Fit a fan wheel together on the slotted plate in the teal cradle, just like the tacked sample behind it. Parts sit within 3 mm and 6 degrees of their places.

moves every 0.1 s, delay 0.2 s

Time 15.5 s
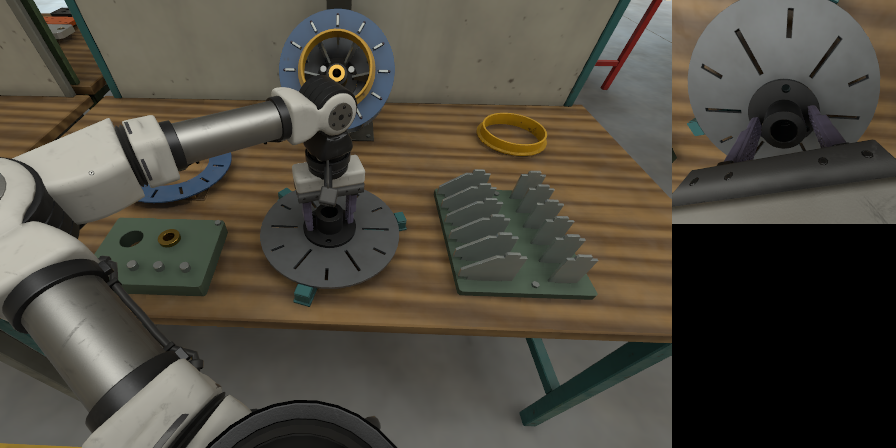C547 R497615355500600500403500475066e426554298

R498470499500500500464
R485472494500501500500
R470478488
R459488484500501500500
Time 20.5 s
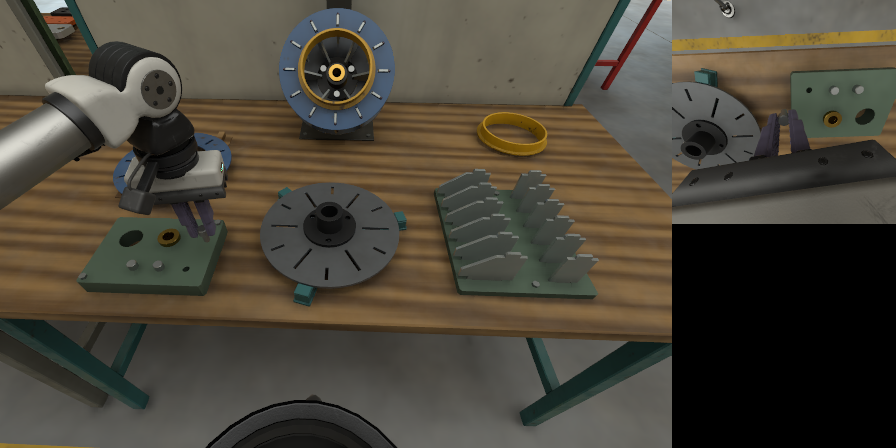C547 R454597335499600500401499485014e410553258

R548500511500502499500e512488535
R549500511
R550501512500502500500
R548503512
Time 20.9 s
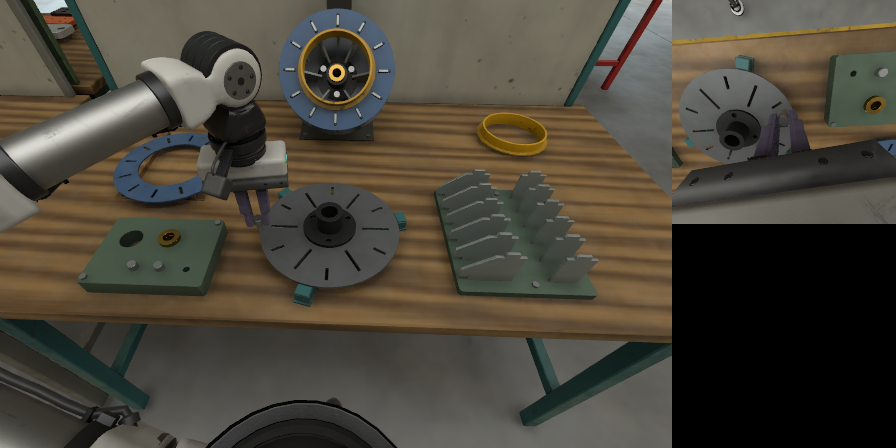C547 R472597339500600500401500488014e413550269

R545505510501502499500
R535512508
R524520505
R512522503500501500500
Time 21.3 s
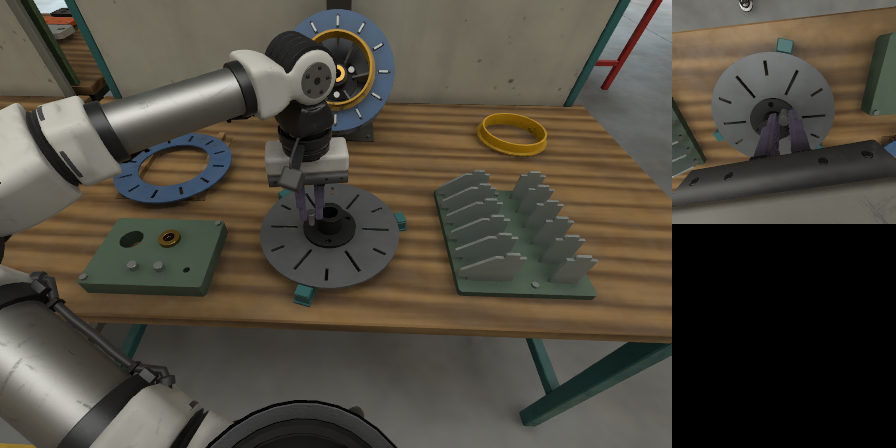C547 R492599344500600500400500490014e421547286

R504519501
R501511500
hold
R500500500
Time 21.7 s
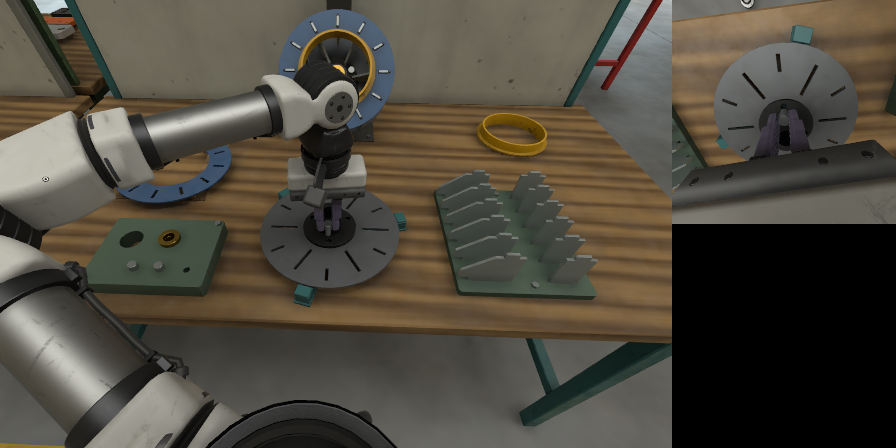C547 R496608345500600500400500491014e423550292

hold
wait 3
R500503500
R500506500
R500508501
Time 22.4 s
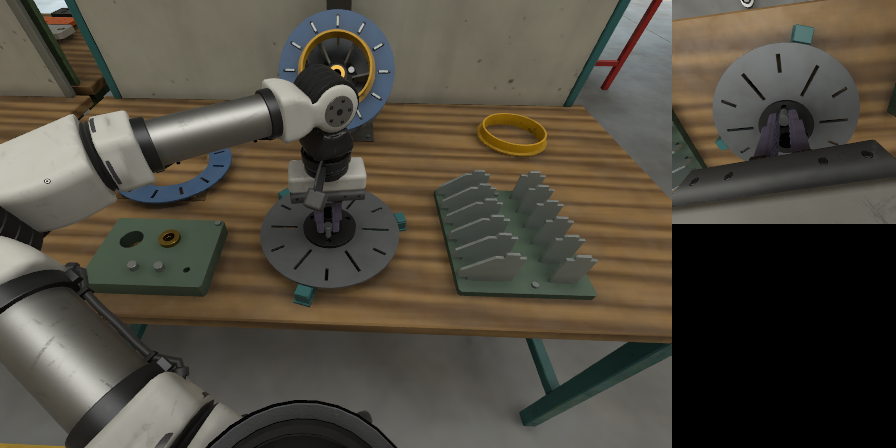C547 R496608345500600500400500491014e423550292

R500507501
R500505500
hold
hold
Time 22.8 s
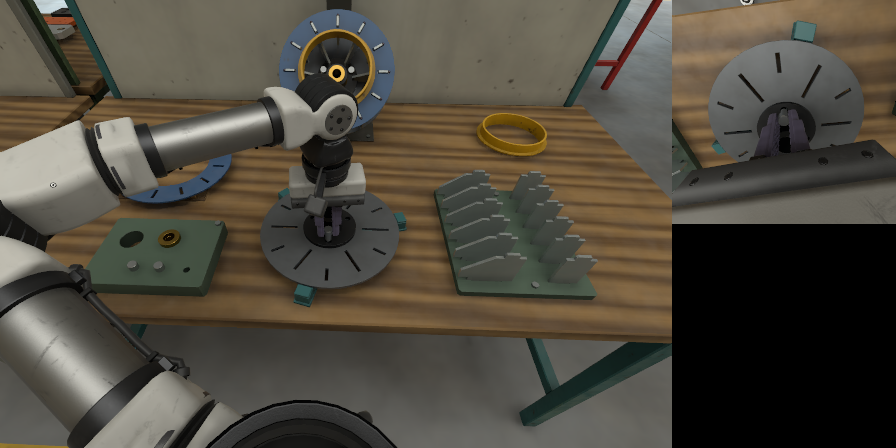C547 R496611345500600500400500491014e423552293

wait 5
R500502501
R500503501
R500504500
R500504500
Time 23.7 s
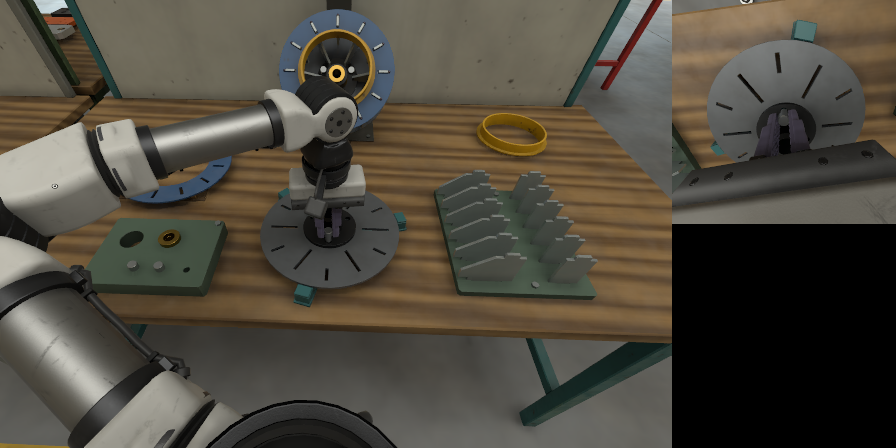C547 R496612346500600500400500491014e423552293

R500505500
R500504500
R500504500
R500505500
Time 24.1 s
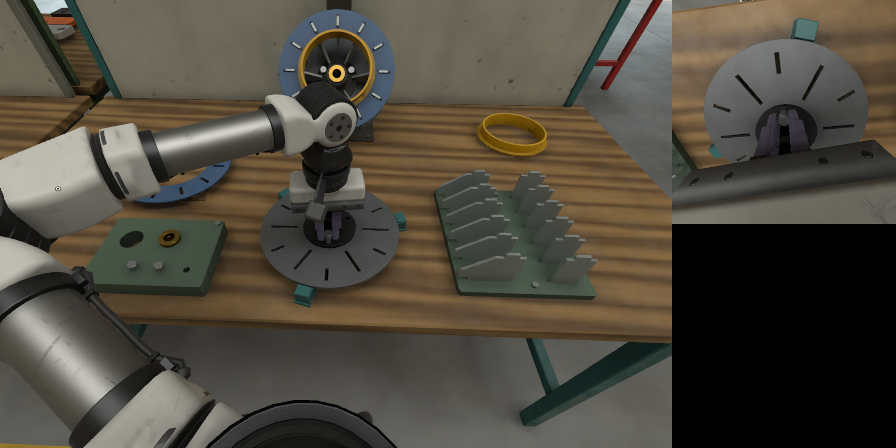C547 R496613346500600500400500491014e423553293

R500505500
R500504500
R500504500
hold
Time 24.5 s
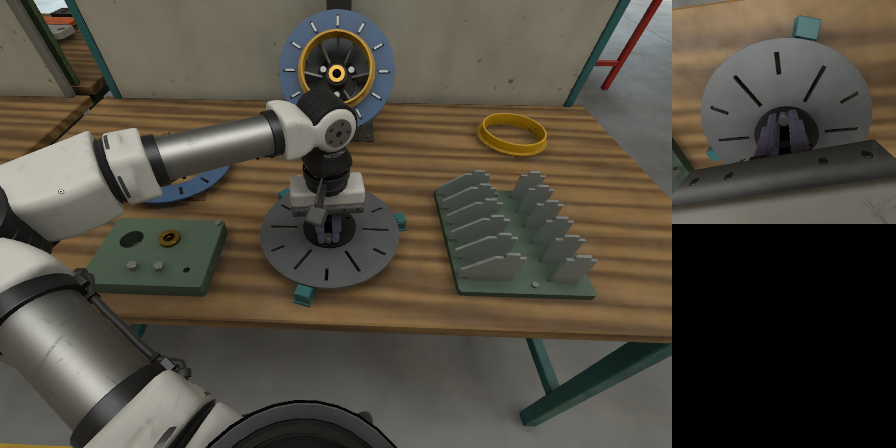C547 R496615346500600500400500491014e423554293

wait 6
R500501500500500500514
hold
hold
hold
hold
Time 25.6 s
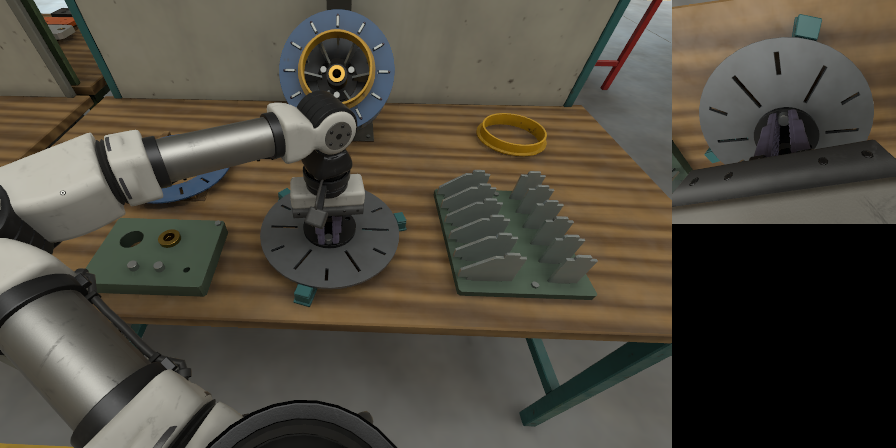C547 R496616346500600500400500491014e423554293

hold
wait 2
R500491500
R500481500
R499471500500499500500e503484494
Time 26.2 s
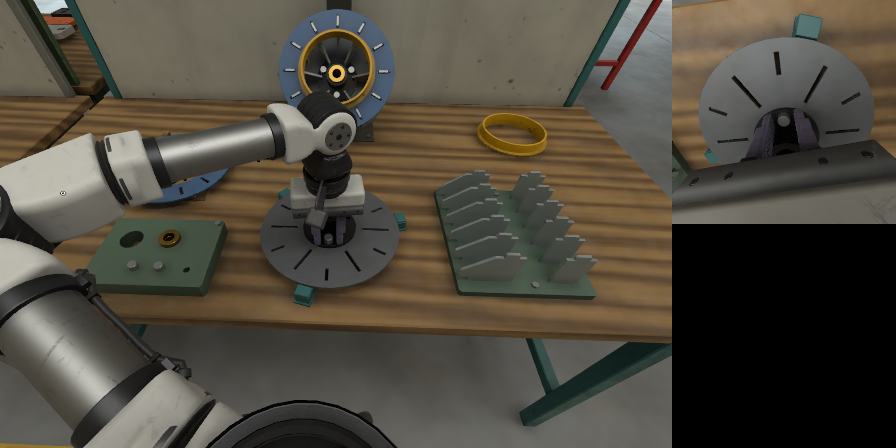C547 R496616345500600500400500491028e423554293

R494467499500497500500
R479470496500494500500
R463478492500492500500
R452489490499491500500
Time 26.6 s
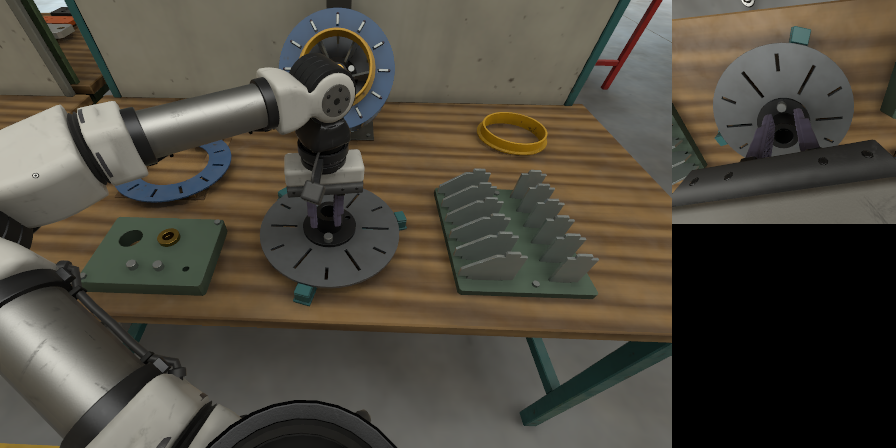C547 R494603345500600500401500488028e423548291

R448497490499490500500
R447500489500490500500
R447500489500490500500e485505458
R447500489500490500500
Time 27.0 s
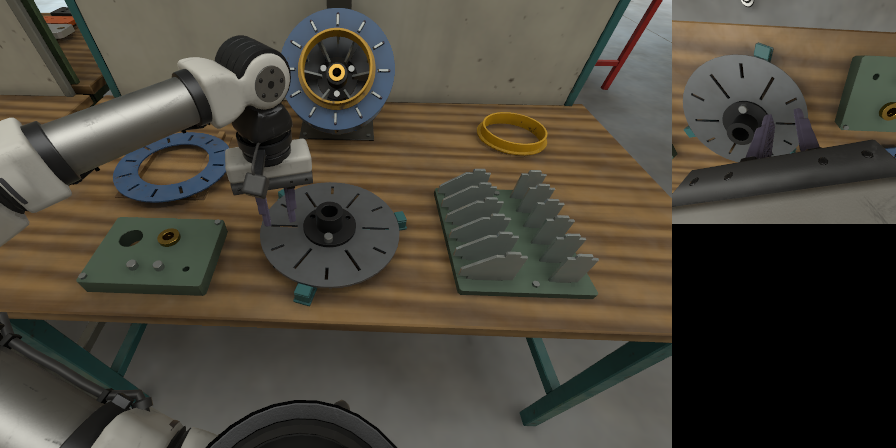C547 R474599341500600500403500474028e416548275

R446501490500490501500
R447501490500490501500
R448501490500490500500
R448504490500490500500
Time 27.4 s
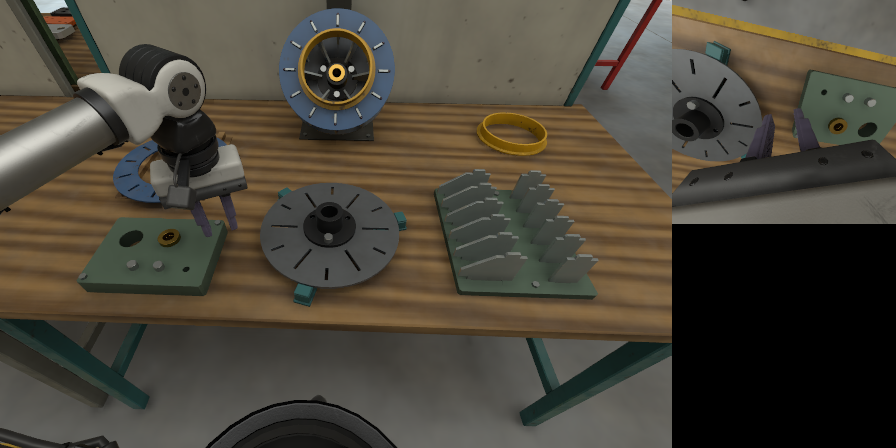C547 R451599336500600500408500461028e410551258

R450509491500491501500
R461517492499492501500
R474524494499493500500e498509488
R486525497500495500500
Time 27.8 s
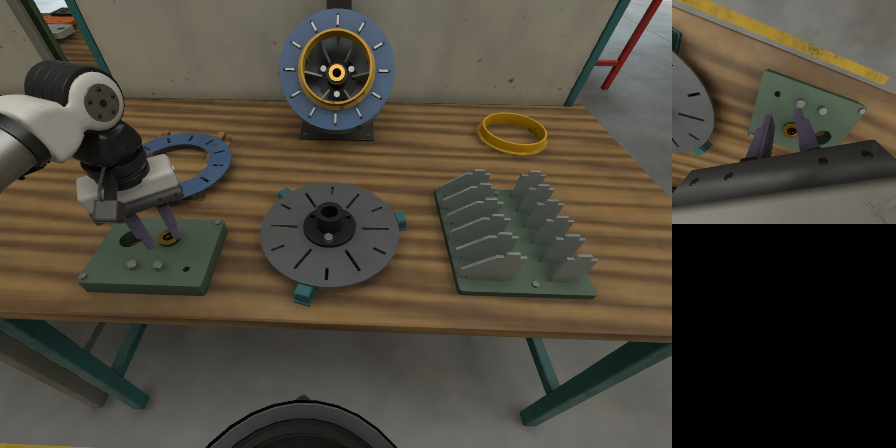C547 R428603332500600500415500447028e408556245

R494522499500497501500
R499513500
hold
hold
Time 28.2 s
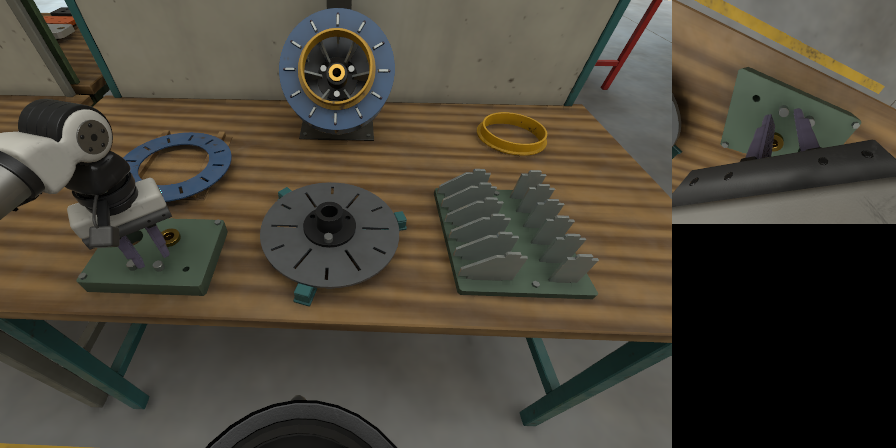C547 R425611331500600500418500443028e407559243

hold
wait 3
R501506500
R501512500
R501513500
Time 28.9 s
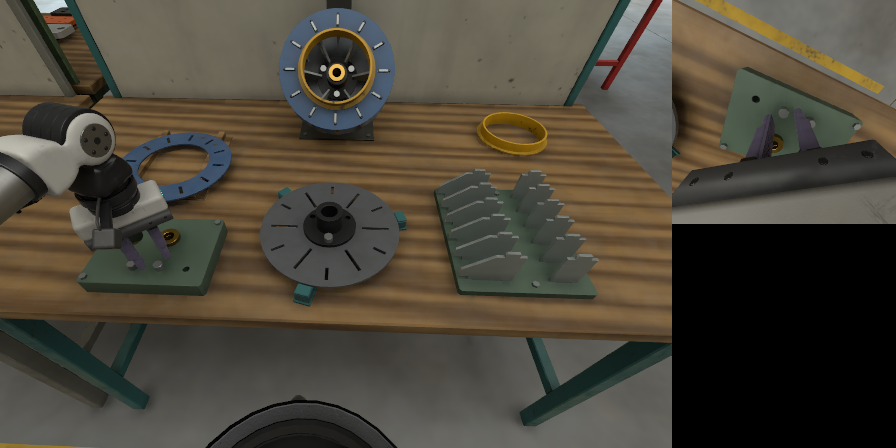C547 R425612331500600500418500443028e407559243

R500510500
R500506500
hold
hold
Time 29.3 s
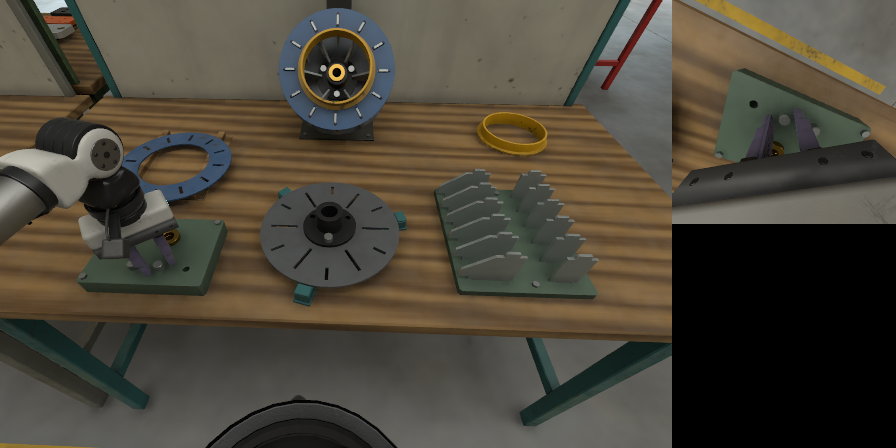C547 R425617331500600500418500443028e407561243

R500500500500500500472
hold
hold
hold
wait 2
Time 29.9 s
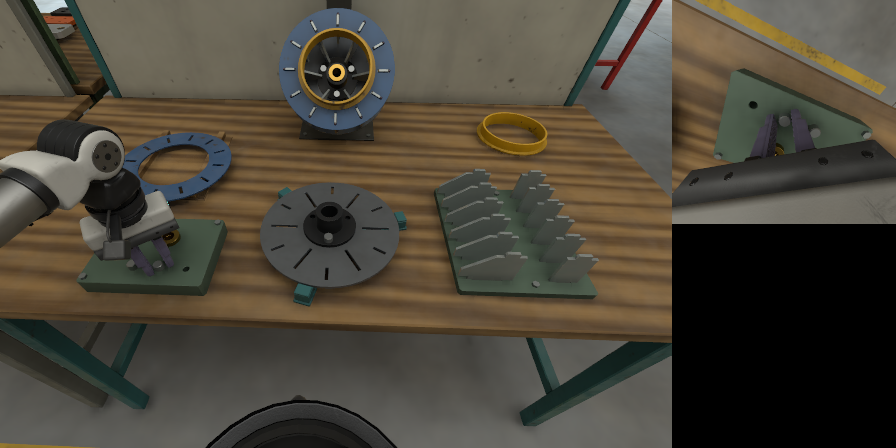C547 R425617331500600500418500443016e407562243

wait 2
R500493500
R500486500
R500478500500499500500
R502472501501498500500
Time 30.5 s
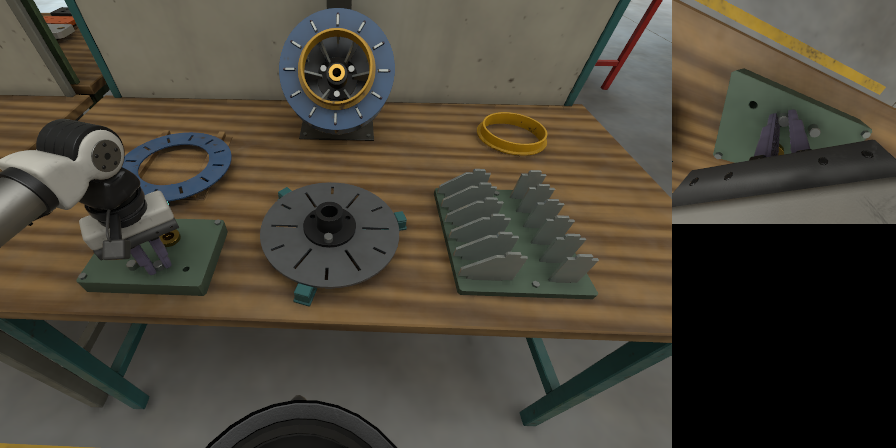C547 R425615331500600500418500443014e407560243

R510467505500496500500
R520467509500495500500
R532474515500494500500
R541483519500493500500
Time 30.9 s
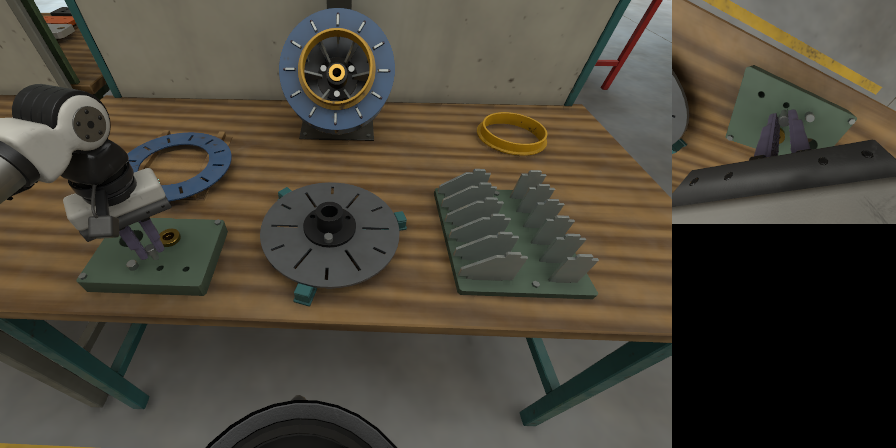C547 R427604332500600500420500440014e408556244

R546492521500492500500
R547498522500492499500
R547500522500493499500
R547500522500493500500e513487537
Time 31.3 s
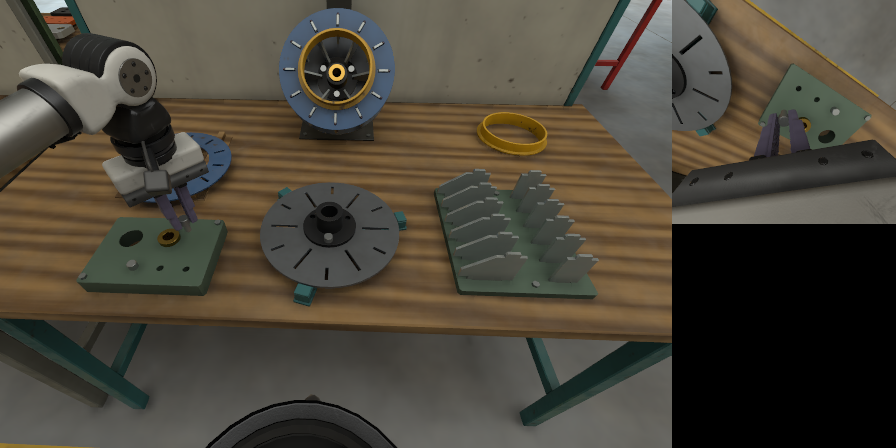C547 R443596339499600500427499432014e411548255

R548500521500493500500e512496540
R547500521501493499500e512506542
R547501522501493499500
R546502521500493500500
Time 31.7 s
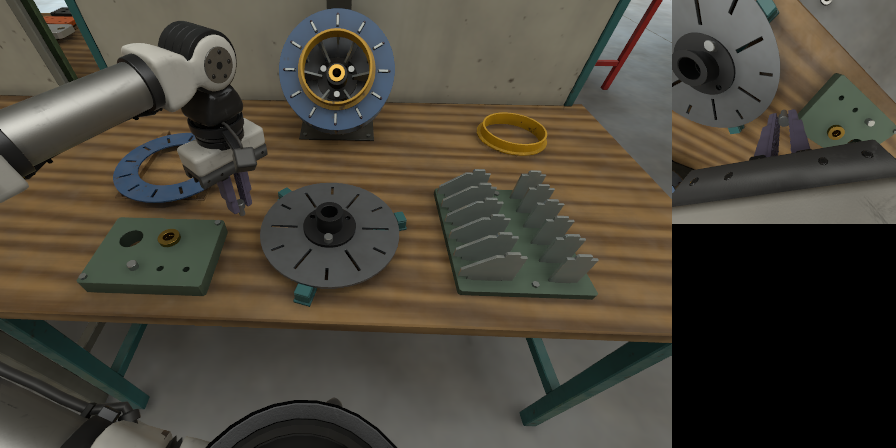C547 R463597348499600499434499425014e416545272

R542506519500493500500
R536513517500494500500
R522521511501495500500
R510526505501497500500
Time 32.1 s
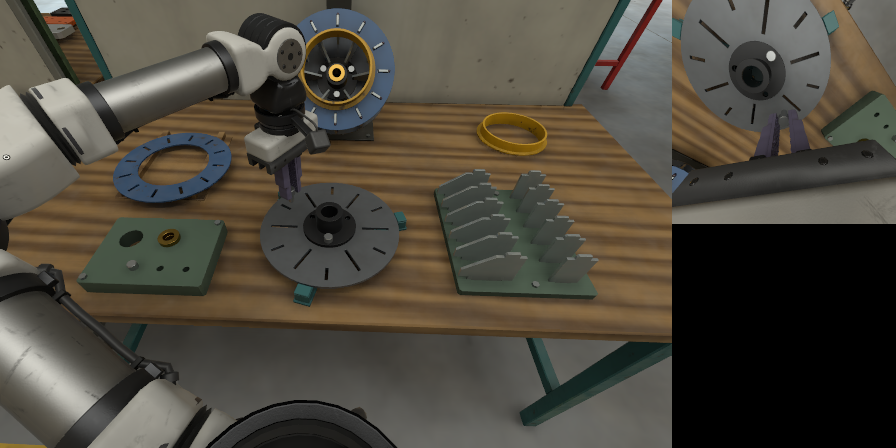C547 R482598357500600499443499418014e423545289

R502523501
R501517500500500499500
R500509500
hold
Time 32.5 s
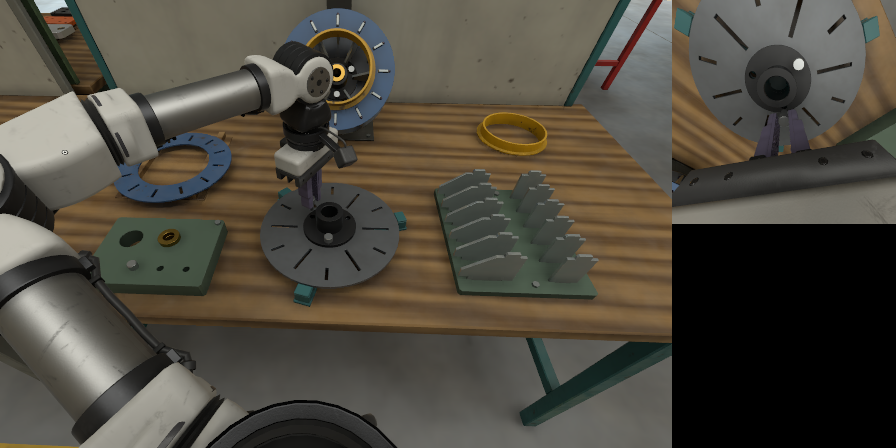C547 R488607360500600500447500415014e426548295

R500500500
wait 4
R500501500
R500502499
R500502499
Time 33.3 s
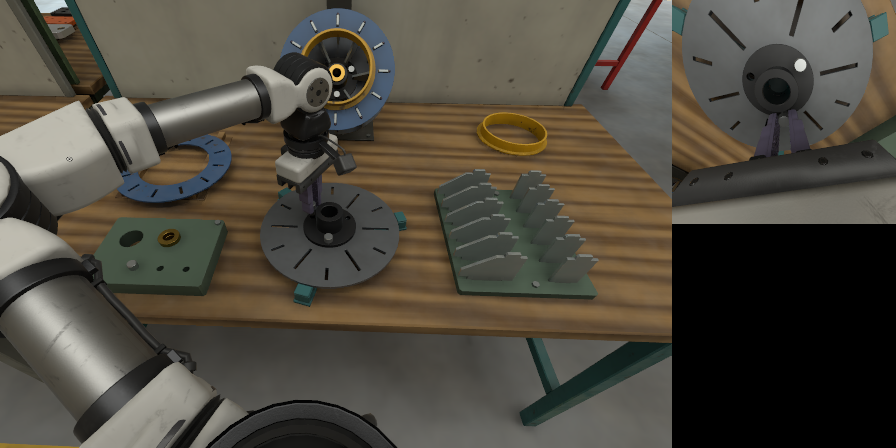C547 R488610361500600500447500415014e426549295

R500502499
R500503499
R500504500
R500504500
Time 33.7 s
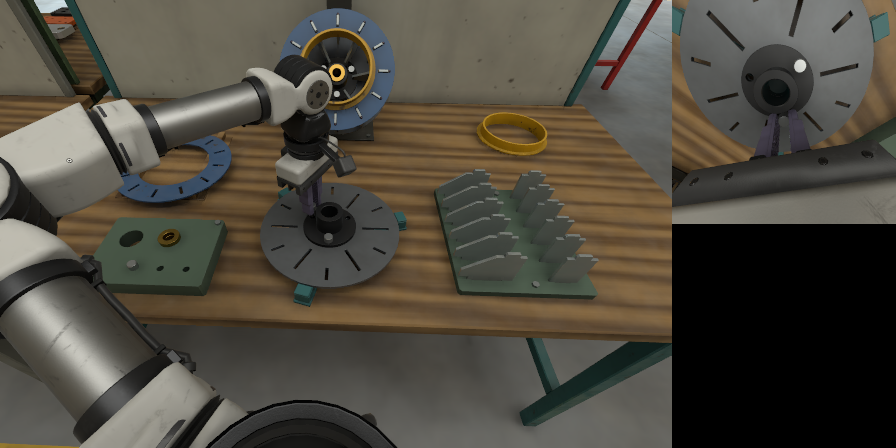C547 R488611360500600500447500415014e426549295

R500504500
R500504500
R500504500
R500504500
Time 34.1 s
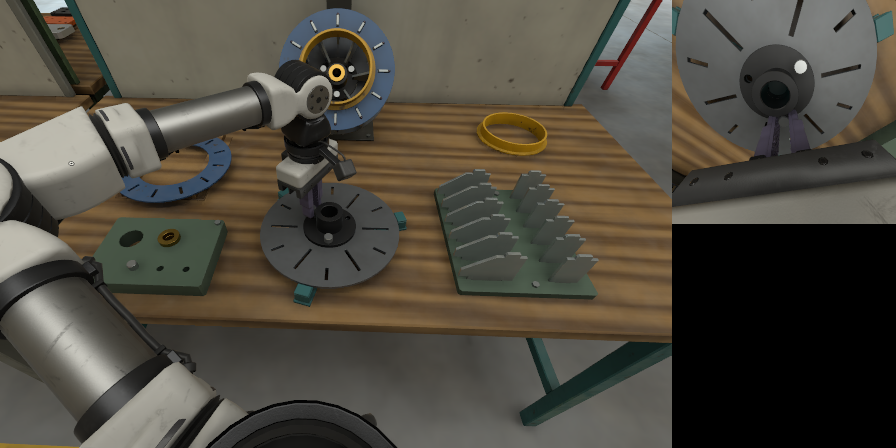C547 R488612360500600500447500415014e425550295

R500504500
R500504500
R500504500
R500503500
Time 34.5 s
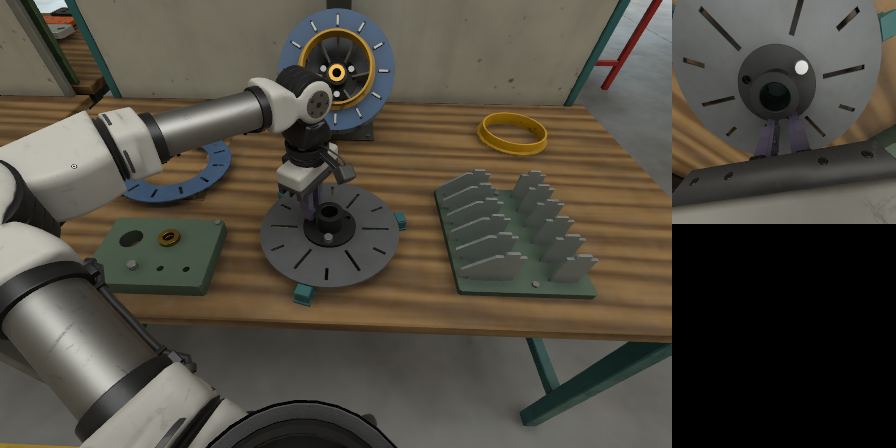C547 R489614360500600500447500415014e425551296

R500503500
R500502500
R500501500
hold
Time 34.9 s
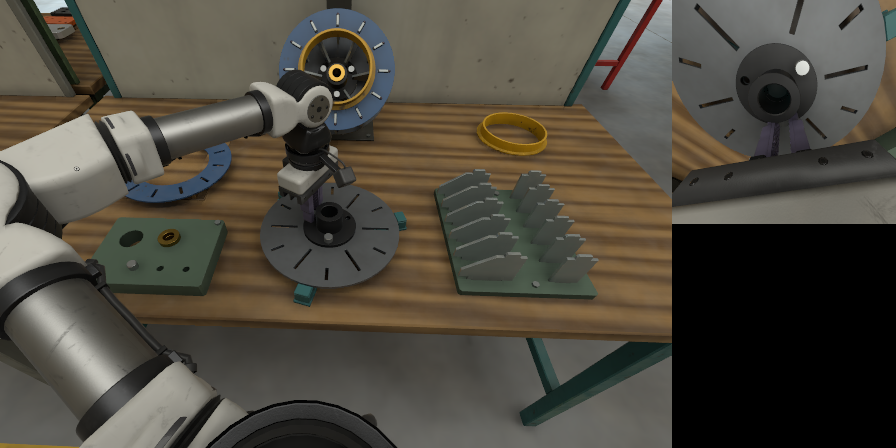C547 R489616360500600500447500415014e425552296

hold
hold
hold
hold
R500501500500500500515
R500501500500500500514
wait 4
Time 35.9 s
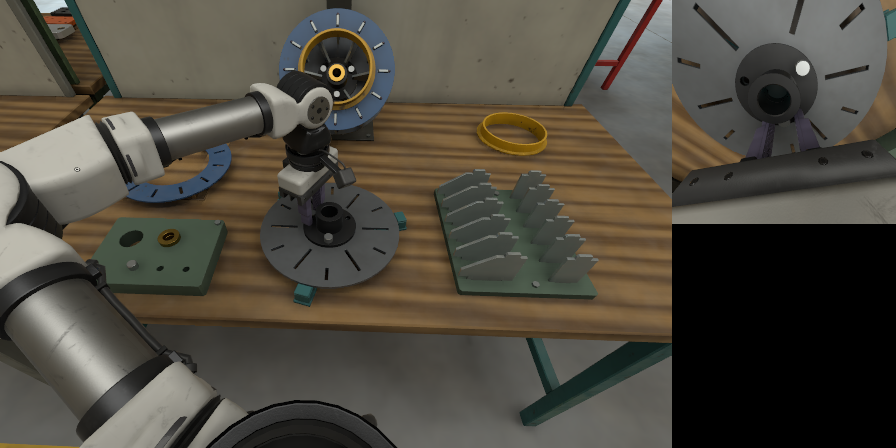C547 R489616360500600500447500415028e425552296

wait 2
R500491500
R500482500
R499473500500499500500
R496469498500498500500
R483470494500496500500
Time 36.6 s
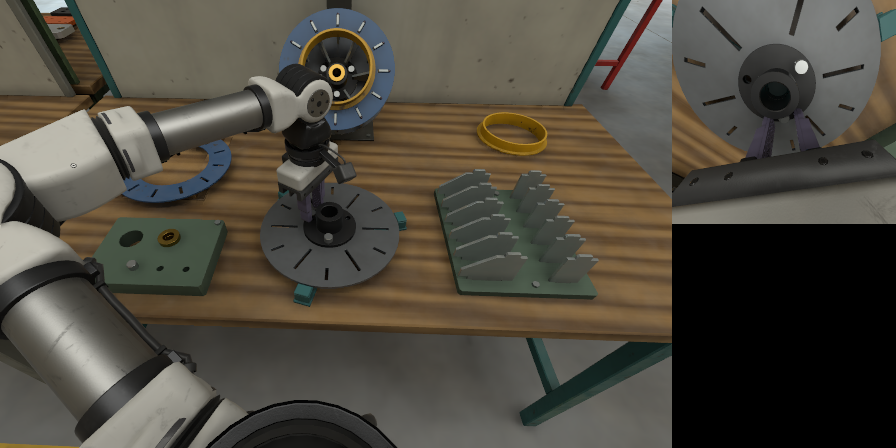C547 R489612360500600500447500415028e425550295

R468476489500493500500e485500476
R458487484500492500500e477513471
R453497482500491500500
R451500481499491500500
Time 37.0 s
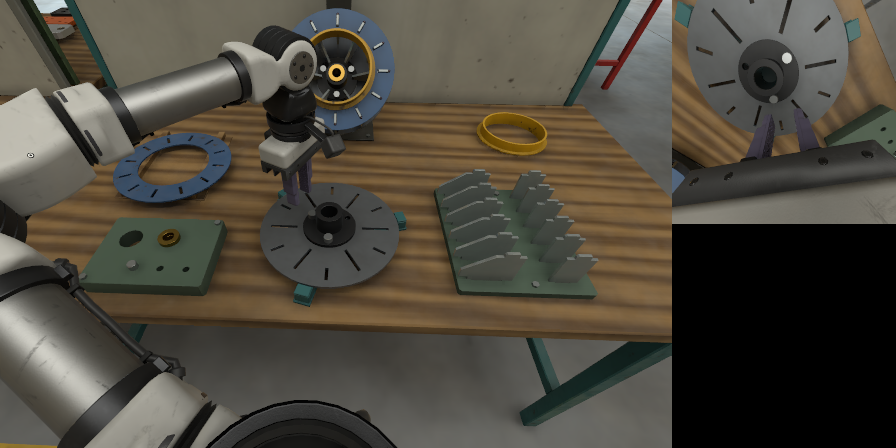C547 R481600358500600500452500412028e423546289

R450500481499492500500
R451500481500492500500
R451500481500491501500
R452500481500491501500e493497463
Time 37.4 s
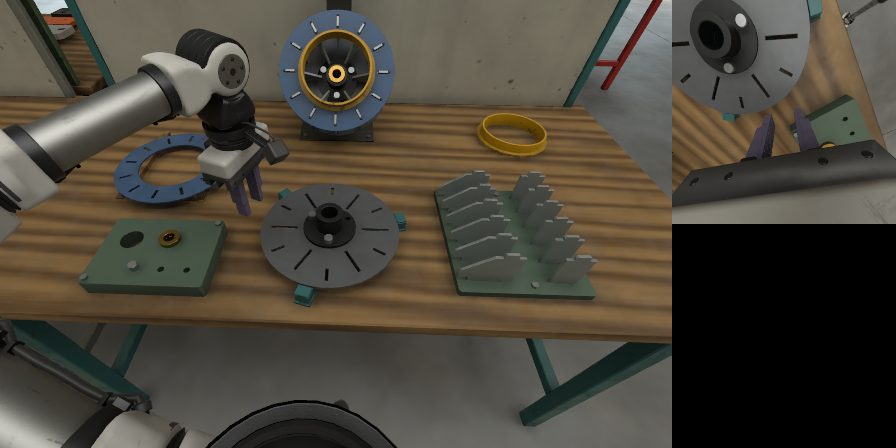C547 R458600349501600500465500406028e412552269

R452500482500492500500
R451500482499492500500
R450501482499491500500
R452505482500491501500
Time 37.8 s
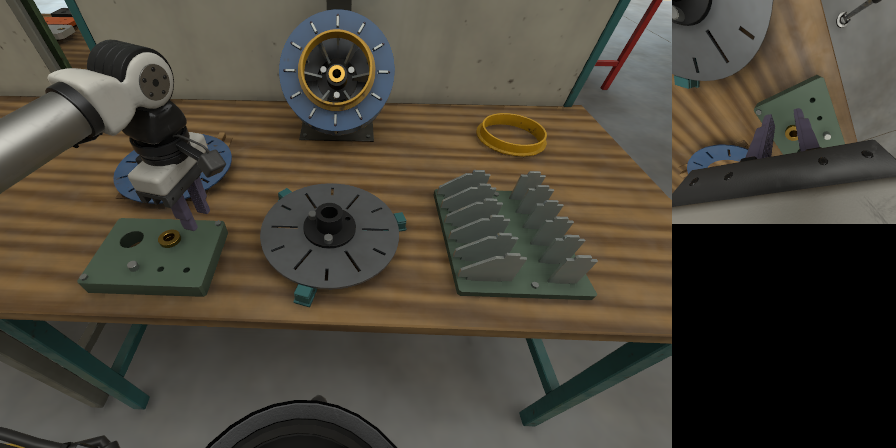C547 R438599341500600501477501403028e409552254

R455510483500492501500
R465518487500493500500e498507481
R477525491500494500500
R488525495500496501500
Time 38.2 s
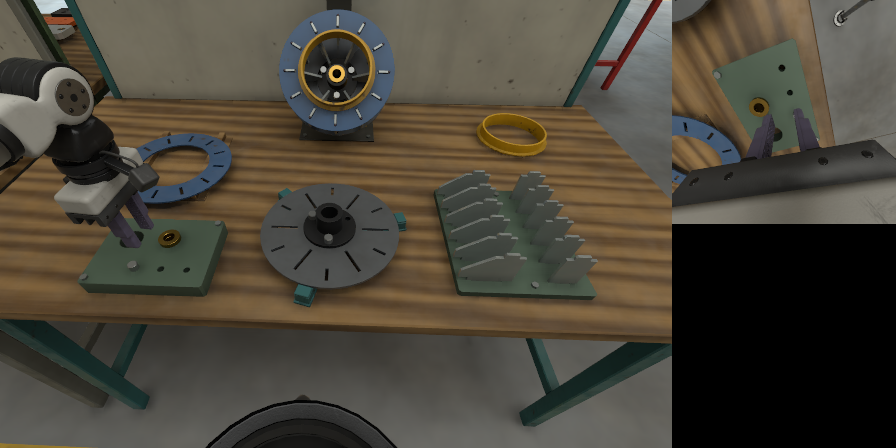C547 R420602334500600500488500401028e408554245

R496521498500497500500
R500512500
hold
R500500500
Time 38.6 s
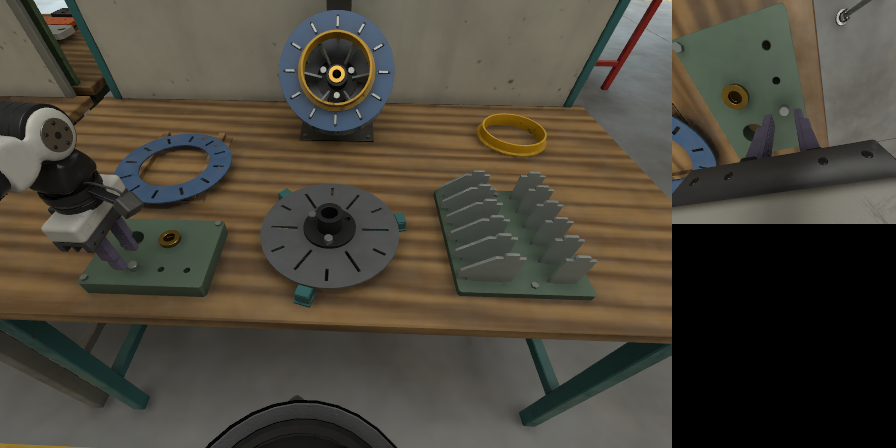C547 R413612331500600500495500400028e407559241

hold
hold
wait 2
R500506500
R500511500
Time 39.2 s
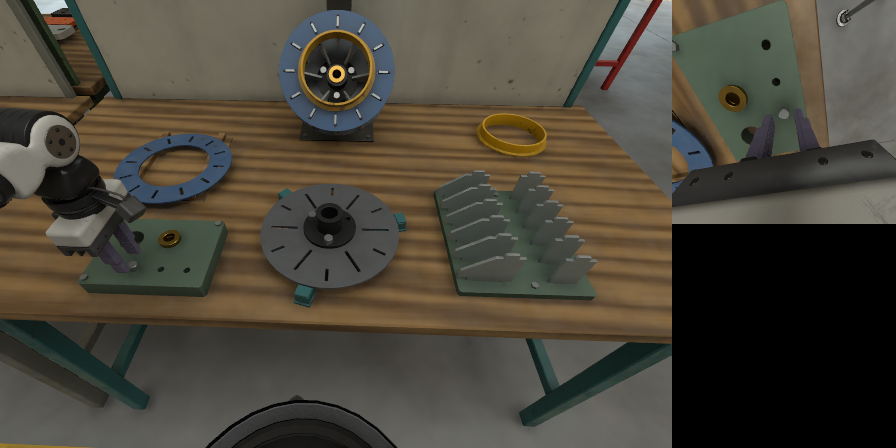C547 R413613331500600500495500400028e407559241

R500512500
R500510500
R500506500
hold
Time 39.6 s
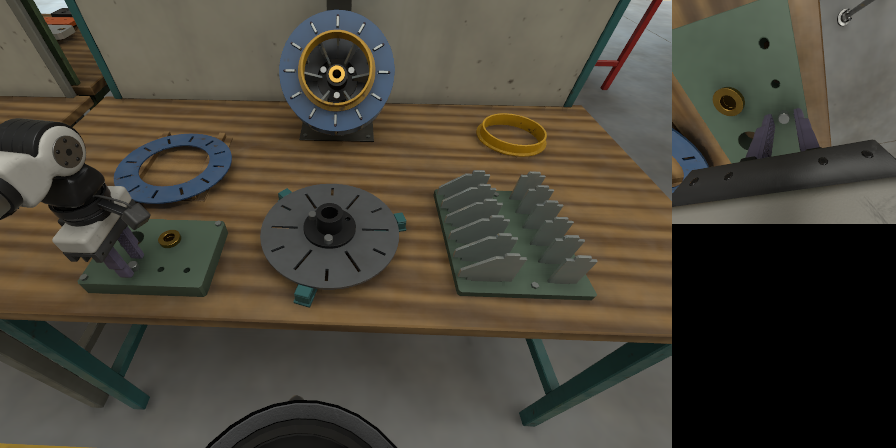C547 R413617331500600500495500400028e407561241

hold
R500500500500500501472
hold
R500500500500500500500
hold
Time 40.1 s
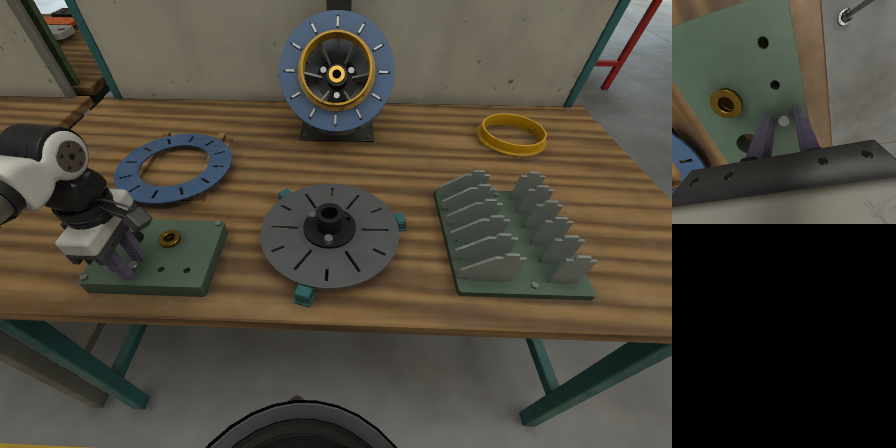C547 R413618331500600500495500400028e407561241

hold
hold
hold
hold
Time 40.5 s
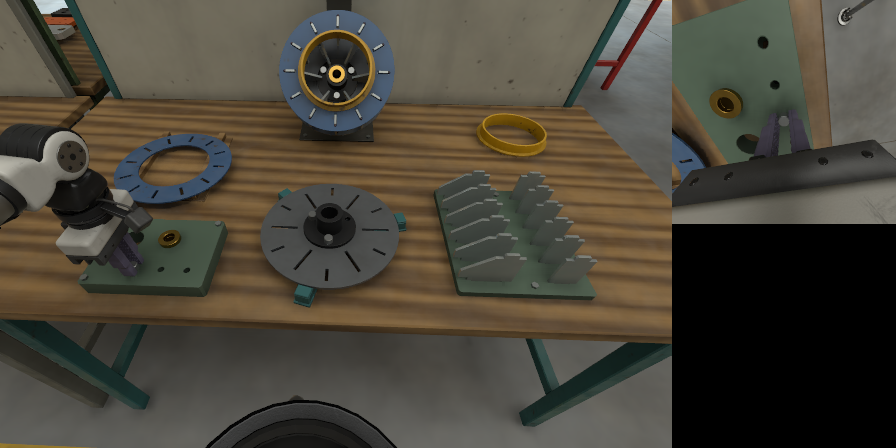C547 R413618331500600500495500400014e407561241

R500493500
R499485501
R500476501
R503470501500498500500
R513465503500496500500
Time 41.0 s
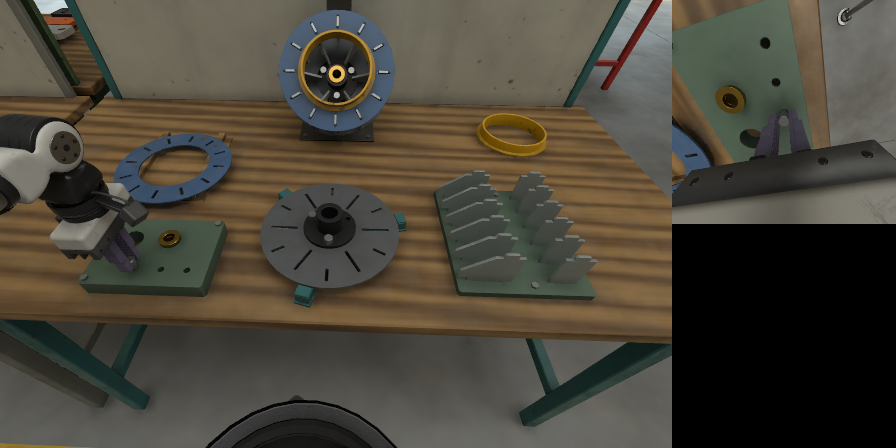C547 R413614331500600500495500400014e407560241

R524465506500494500500
R536473511499494500500
R545483514499493500500
R550492515500493500500
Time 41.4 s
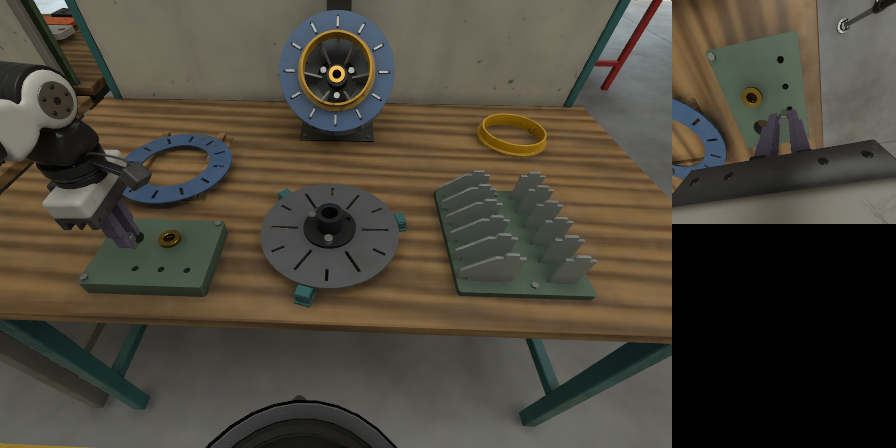C547 R420599333500600500502500400014e409553243

R552497516501493500500
R552499516500493499500
R552500516500493499500e505503535
R552500516500493499500
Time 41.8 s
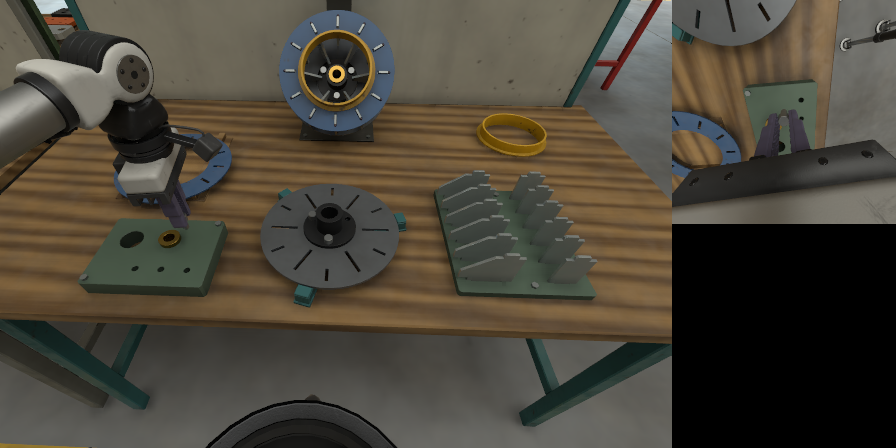C547 R442596340499600500512500401014e411546254

R552500516500493500500
R552499516500493500500e514494538
R552500515501493500500e512507542
R551501515501493499500
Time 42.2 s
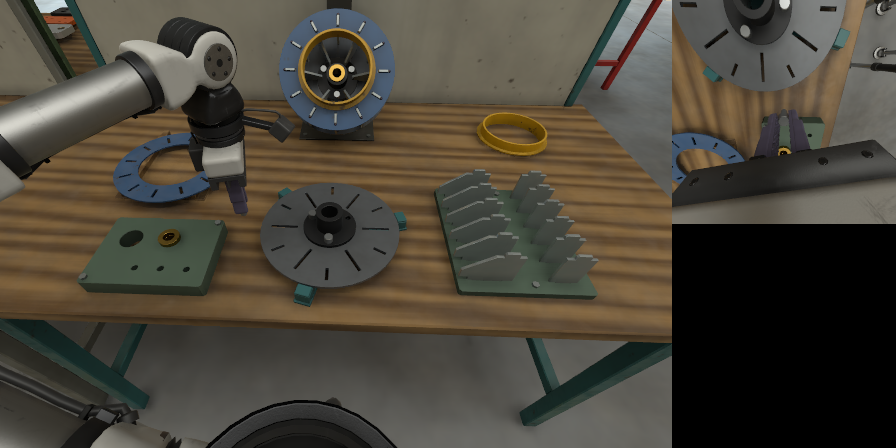C547 R464595347499600499523500403014e415544269

R551501515500493499500
R552500515500493500500e525496540
R551501515500493500500e525508543
R546507515500493500500
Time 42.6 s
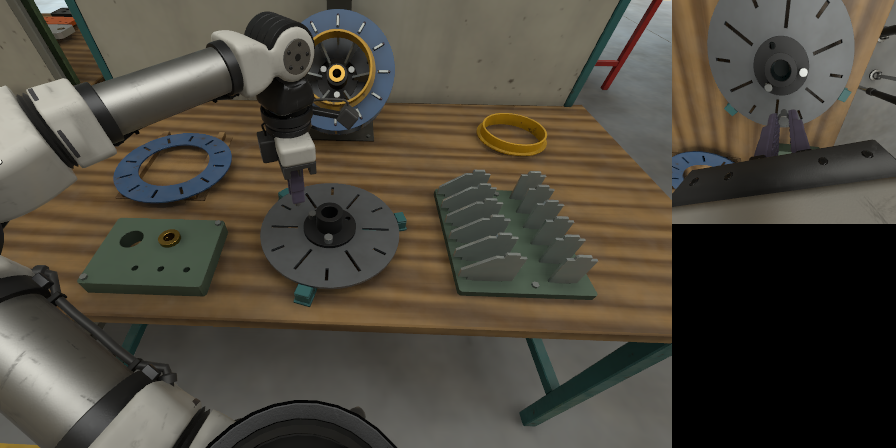C547 R486596354500600500533500406014e422544287

R539515512501494500500e521509531
R524524507501496500500
R509529503
R501526501
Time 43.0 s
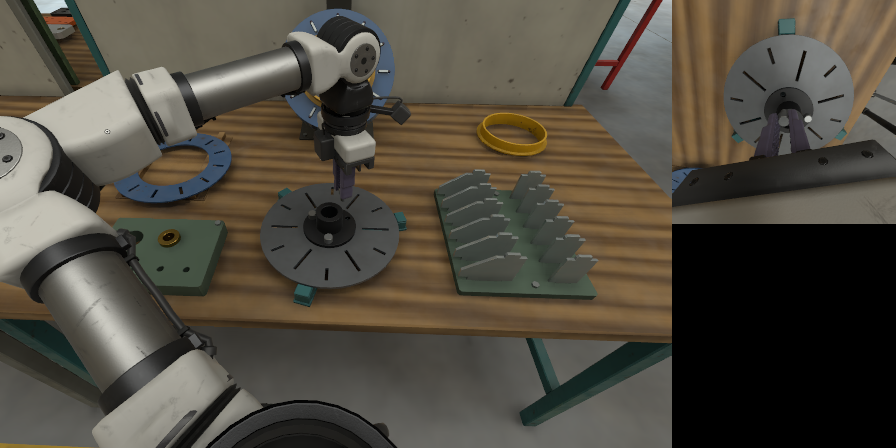C547 R504600359499600500542500409014e433547303

R500519500500500499500
R500510500
hold
hold
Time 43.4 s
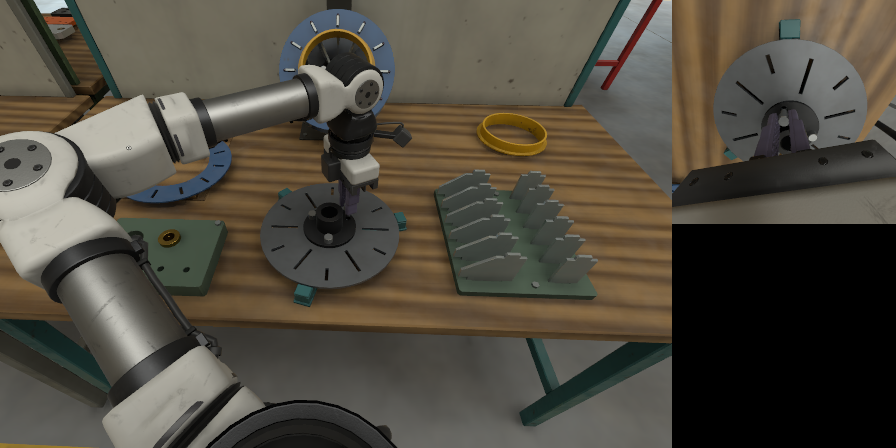C547 R505610360500600500542500409014e433552306

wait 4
R500501500
R500503500
R500504500
R500504500
R500504500
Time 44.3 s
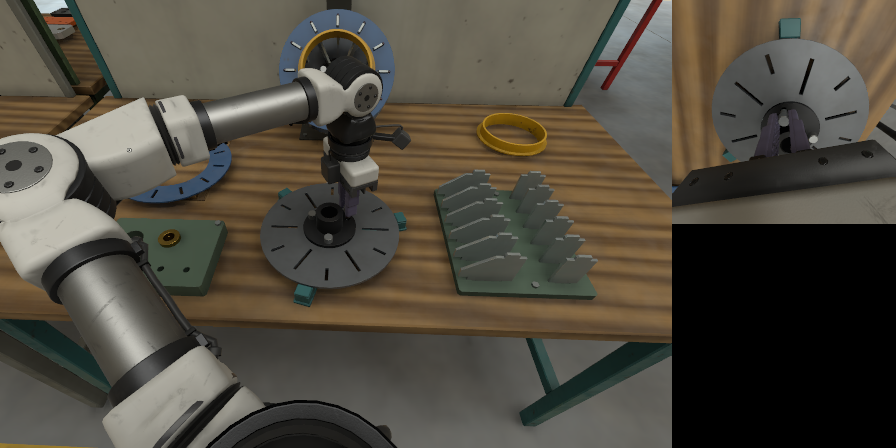C547 R505611360500600500542500409014e433553306

R500504500
R500504501
R500504500
R500503500
